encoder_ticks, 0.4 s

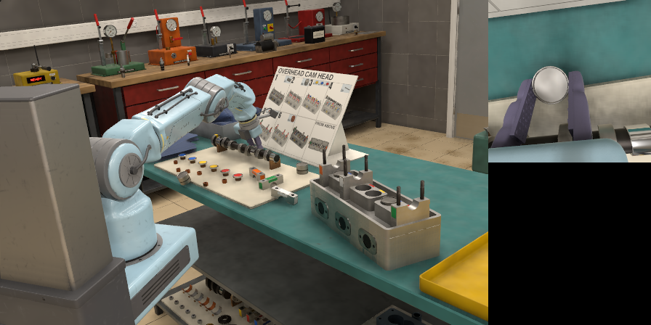R joints 4 79 26 32 -59 69 -153, 837 -4 33, 28 -16 -95, -50 -86 0, 34. Torso joints 505. Base. Camera -688 -627 535, 87 39 -32, 38 -92 -9
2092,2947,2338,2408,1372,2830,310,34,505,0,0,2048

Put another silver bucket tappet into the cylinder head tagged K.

2096,2916,2337,2442,1374,2829,320,25,505,0,0,2048
